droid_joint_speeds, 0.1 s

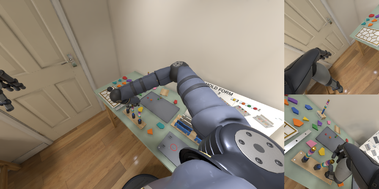R joints 90 31 -110 102 65 -101 146, 521 -202 145, 0 0 -100, 31 -95 0, 11, tips 17 28 106, 18 65 108, 6 44 66, -10 41 59, -22 41 53. L joints 76 37 -35 106 55 -115 42, 549 217 438, 0 0 -100, -100 0 0, 96, tips 15 12 123, 21 -106 124, 4 -106 125, -13 -107 122, -28 -104 102. Torso joints 753. Base. Head -31 44. Camera 122 -41 669, 62 -37 -69, -51 -86 0

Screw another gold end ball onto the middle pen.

[0.22, 0.48, -0.36, 0.60, -0.86, 0.99, -1.33, 0.88, 0.000, 0.000, 0.000, 0.000, 0.000, 0.000, 0.000, 0.000, 0.016, 0.000, 0.000, 0.000, 0.009, -0.011, 0.021, -0.03, 0.02, 0.00, 0.00, -0.01, 0.03, -0.01, 0.00, 0.000, 0.000, 0.000, 0.000, 0.000, 0.000, 0.000, 0.000, 0.000, 0.000, 0.000, 0.000, 0.000, 0.000, 0.000, 0.009, 0.000, 0.000, 0.00, 0.00, 0.00]
